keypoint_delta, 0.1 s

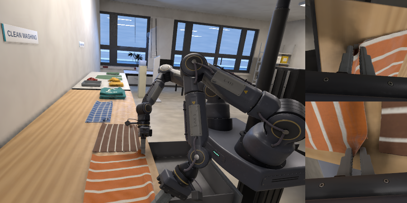R -16 494 774, 5 86 -50, -13 50 85, 12. L 47 494 454, -57 81 -12, -79 -59 -18, 11. Base. Camera 1318, 2 28 96, 100 -7 0

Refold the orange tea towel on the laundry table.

R500499502501496494499504508 L503498501493494498506504501
